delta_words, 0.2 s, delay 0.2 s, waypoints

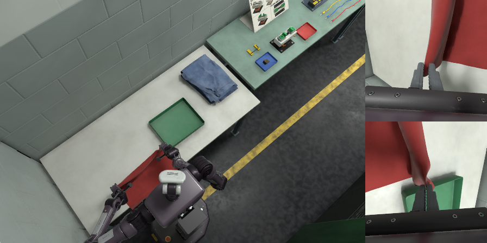R -121 2066 600, -36 84 42, -55 -55 63, 2. L -426 2069 322, -36 83 43, 54 56 -63, 9. Base. Camera 2206, 1 93 36, 100 -1 0

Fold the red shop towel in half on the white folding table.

R left 23 up 8 away 26 tipaway 1 tipleft 1 open 3 L left 26 up 10 away 28 tipaway 1 close 4 B500501500
